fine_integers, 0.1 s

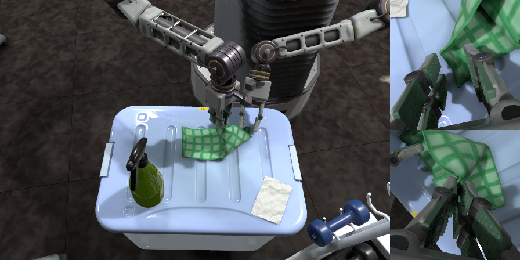R 519 -304 499, 0 -1 -100, 56 -83 0, 7. L 501 -194 422, 65 -29 -71, -41 -91 0, 33. Camera 1094 -486 1276, -57 11 -81, 17 98 1
51901,-30391,49873,30012,9139,-80,717,50076,-19446,42206,27048,-5767,11215,3317

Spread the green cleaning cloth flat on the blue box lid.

51907,-30399,49859,30016,9137,-75,578,49994,-19450,42005,27039,-5771,11207,3316
